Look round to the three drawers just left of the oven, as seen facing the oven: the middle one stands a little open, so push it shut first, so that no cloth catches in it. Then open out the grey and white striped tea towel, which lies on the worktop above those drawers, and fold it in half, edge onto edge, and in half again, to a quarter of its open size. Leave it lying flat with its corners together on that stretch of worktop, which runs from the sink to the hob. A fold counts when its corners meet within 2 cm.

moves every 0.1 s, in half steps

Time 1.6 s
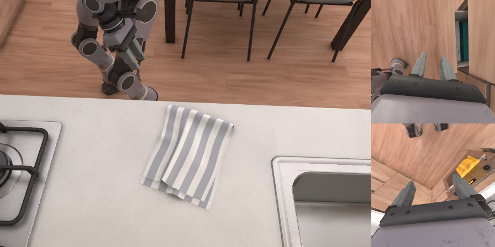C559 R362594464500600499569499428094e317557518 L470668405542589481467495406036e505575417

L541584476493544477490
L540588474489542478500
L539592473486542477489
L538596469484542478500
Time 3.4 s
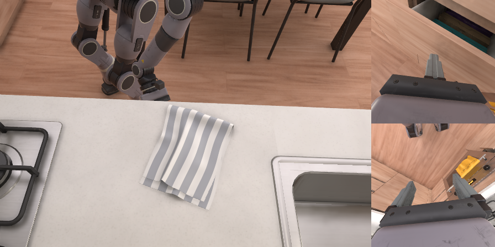C559 R362594464500600499569499428094e317557518 L488718380537556426411500455000e502624426

L498498475
L498500461
L500500454
L500500448
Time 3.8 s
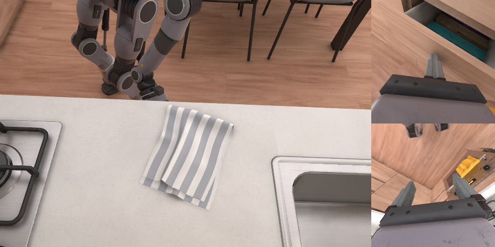C559 R362594464500600499569499428094e317557518 L488718374537556426411500455000e501624425

L501500443
L499500446
L500500454
L498500463
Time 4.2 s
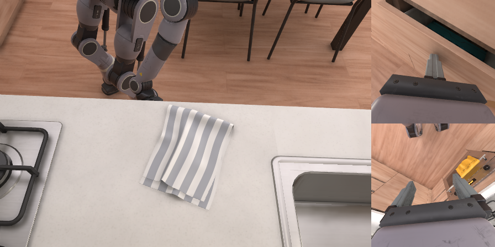C559 R362594464500600499569499428094e317557518 L487718362537556426411500455000e498626423

L498500469
L499500477
L499500485
L500500494
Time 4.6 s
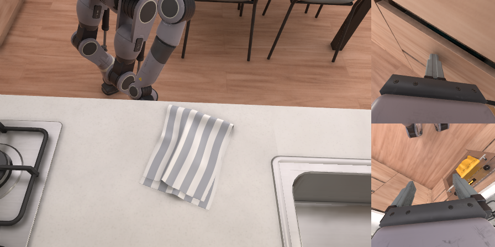C559 R362594464500600499569499428094e317557518 L487718357537556426411500455000e496627422

hold
hold
L499492517500498500500
L501486542503498501500
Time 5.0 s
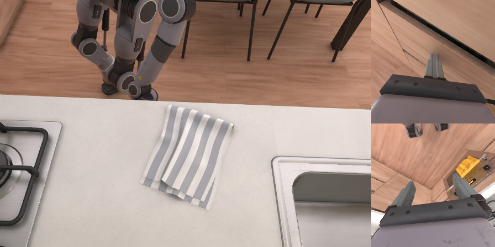C559 R362594464500600499569499428094e317557518 L487717360538556427411500454000e497626422

L502478571503498503500
L503466587503496503510
L504444583504494501509
L504424564503494501518
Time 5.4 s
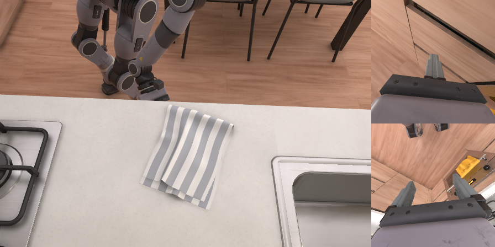C559 R362594464500600499569499428094e317557518 L488708376539559429412500452008e504616422

L507408540500494500500
L507400523500494500519
L507394510499494498500
L508394504499494498532
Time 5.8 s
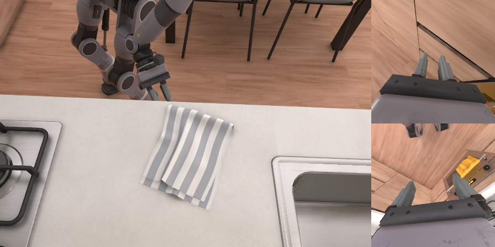C559 R362594464500600499569499428094e317557518 L490686381542559431414500448040e506596417

L506392498497494499500
L506392498497494499511
L508392498497494499500e485386507
L508394499499494498511e483384518
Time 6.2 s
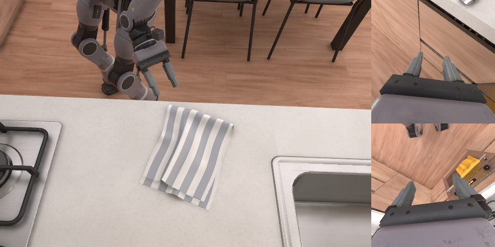C559 R362594464500600499569499428094e317557518 L491664381545558432417500445062e503573416

L508394498497494499500e483386531
L508394493497494499510
L510396484497494499500
L510398474497494497507
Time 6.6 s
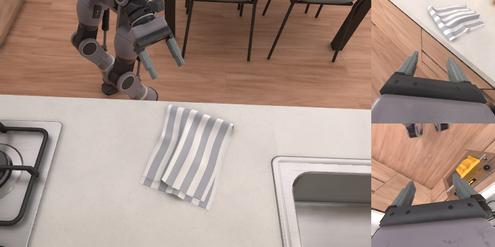C559 R362594464500600499569499428094e317557518 L493641379548556433419500441079e499549425

L514408453496492495500
L516422434494490496500
L519444416494490496500
L519462403494490496500
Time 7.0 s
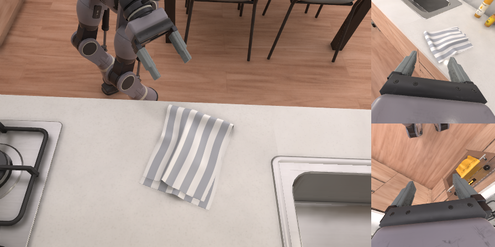C559 R362594464500600499569499428094e317557518 L497626364555552435423500436079e494539431

L520476399494490496500
L519484401494492494500
L516490419494494496500
L513492441495496497500
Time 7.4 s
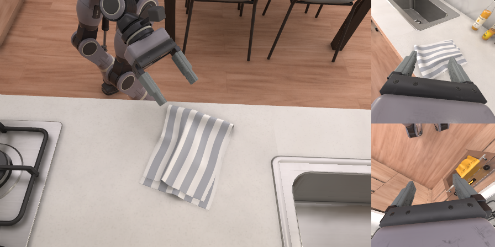C559 R362594464500600499569499428094e317557518 L500623345560548436427500431079e493544424

L507496470
L501500491
L499500498500500500500
L500500500
